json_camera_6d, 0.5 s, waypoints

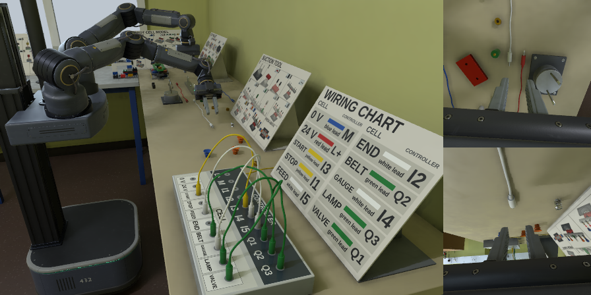R -38 -150 1321, 20 89 -40, 97 -11 23, 26. L -163 -386 1600, 0 91 42, -97 11 -23, 26. Base. Camera 1267, 0 -91 -42
{"right": {"position": [-0.038, -0.150, 1.321], "rotation": [-0.163, 0.435, 0.886, 0.967, -0.108, 0.230], "gripper": 0.026}, "left": {"position": [-0.163, -0.386, 1.600], "rotation": [0.256, 0.409, -0.876, -0.967, 0.109, -0.232], "gripper": 0.026}, "base": [0.000, 0.000, 0.000]}

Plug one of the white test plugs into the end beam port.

{"right": {"position": [-0.044, -0.105, 1.341], "rotation": [-0.168, 0.430, 0.887, 0.965, -0.112, 0.237], "gripper": 0.024}, "left": {"position": [-0.163, -0.386, 1.600], "rotation": [0.256, 0.409, -0.876, -0.967, 0.109, -0.232], "gripper": 0.026}, "base": [0.000, 0.000, 0.000]}
